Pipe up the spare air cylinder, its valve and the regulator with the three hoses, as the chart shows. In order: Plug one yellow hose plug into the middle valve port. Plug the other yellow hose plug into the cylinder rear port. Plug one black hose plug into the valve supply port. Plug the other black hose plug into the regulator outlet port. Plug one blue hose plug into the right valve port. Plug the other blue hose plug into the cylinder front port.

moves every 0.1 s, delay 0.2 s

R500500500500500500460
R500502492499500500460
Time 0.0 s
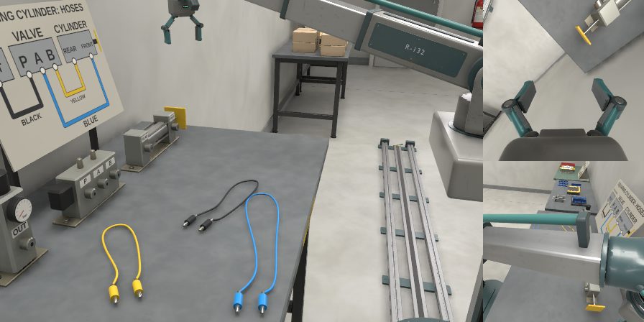C524 R451555611500600503417502444096e472504597

R500505480498501499460
R500509463497502499460
R500512449496502499460
R500514440496502499460
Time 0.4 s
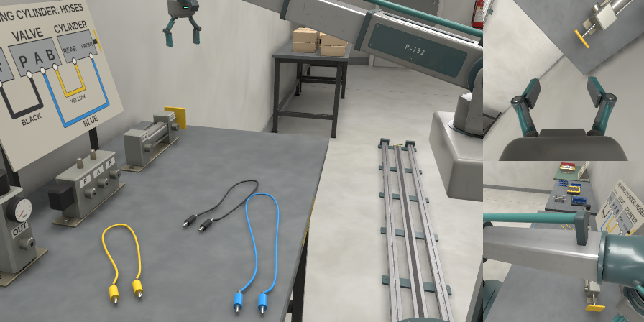C524 R451555608501600502417501444082e472505596

R501515436496502499500
R500515435496502498500
R500515434496502498500
R500515434496502498500
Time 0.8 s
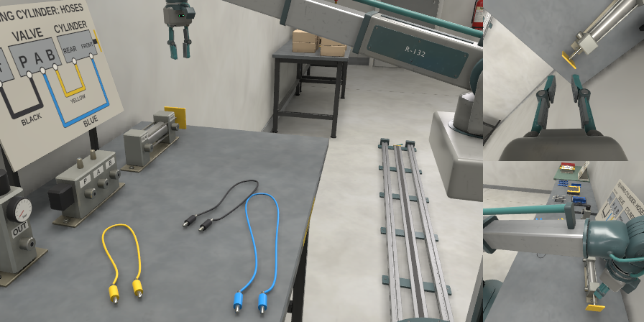C524 R452560589502600497416500446028e472509580

R501515434496503499500
R501515434496503499500
R500515434496502499500
R500516434496502498500
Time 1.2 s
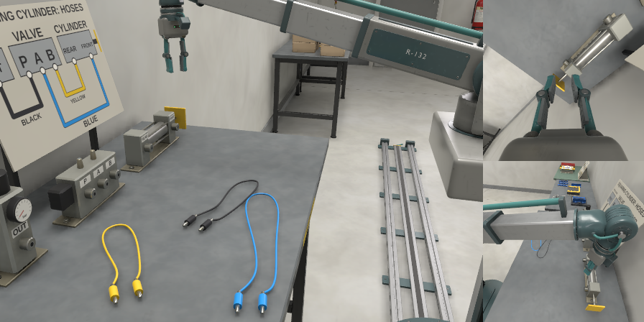C524 R452566563504600492414500449029e473514562

R500516435496502498500
R500515434495502498500
R500515434495502499500
R500515434496502499500
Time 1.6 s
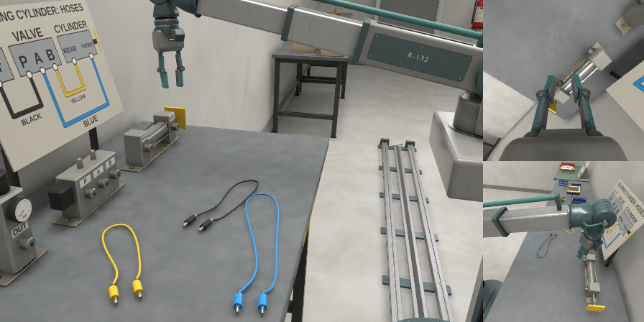C524 R452571540506599488413499451029e473519544

R500516435496502499500
R500515435496502498500
R500515434496502498500
R500515434496502498500
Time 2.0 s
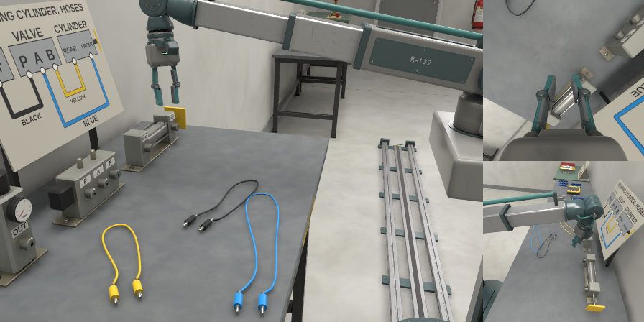C524 R452577517507598483412498453029e473525526

R501515434496502499500
R501515434496502499500
R501515434496502498500
R500515434495502498500
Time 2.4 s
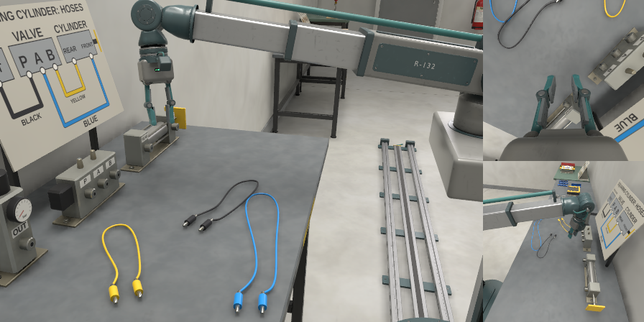C524 R453582497509597479411498455029e472530508

R500516435496503498500
R500516435496503498500
R500516435496502498500
R500516434496502499500
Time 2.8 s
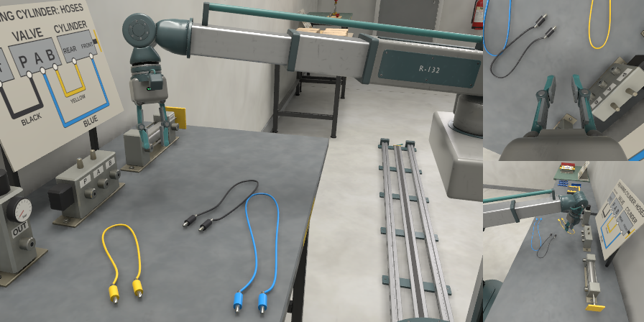C524 R453587474510596474409498458029e472535490

R500518435496502498500
R501519435496502498500
R500520436496502498500
R500520436496502499500
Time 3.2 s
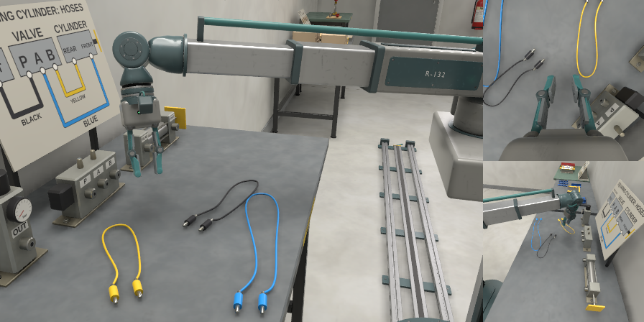C524 R453594448512594469408499461028e471541472

R500521436496502498500
R500522437496502498500
R500521439495502498500
R501519447496502498500
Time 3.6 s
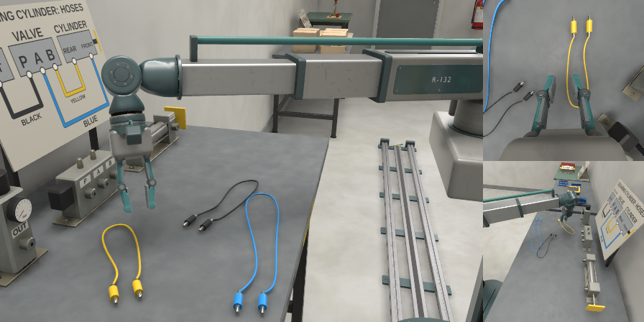C524 R453601425513593465407499463028e470548454

R501515457496502498500
R500510472497502499500
R500506486
R500502495
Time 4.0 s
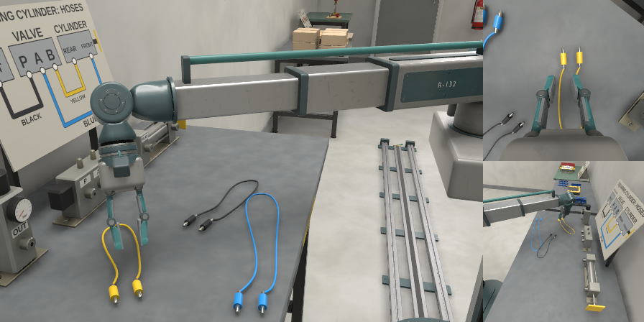C524 R454607407515591461406500465029e469555439

hold
hold
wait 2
R503506496500499500500
R505513492500498500500
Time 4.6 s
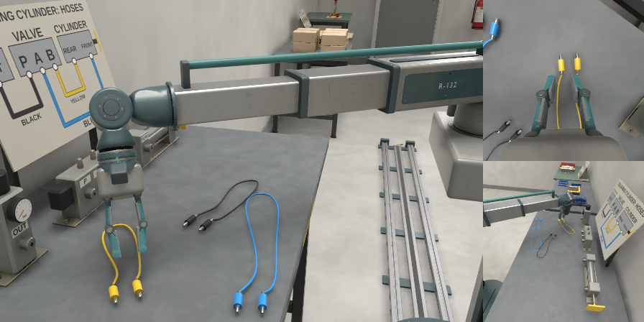C524 R454608405514590459406500466029e469557437

R507521488500497499500
R507523487500496500500
R506522488
R505520490500498500500
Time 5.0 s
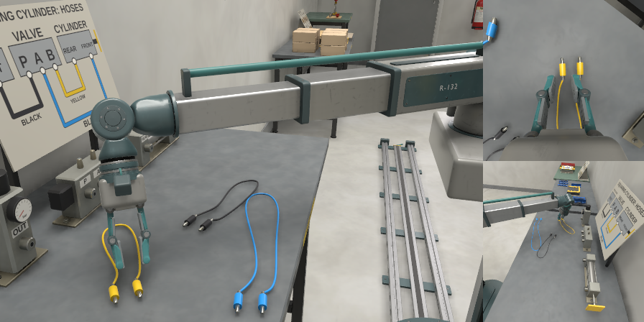C524 R455612403516590460407500464028e470560435

R504516492
R503512494
R502507497
R501504499
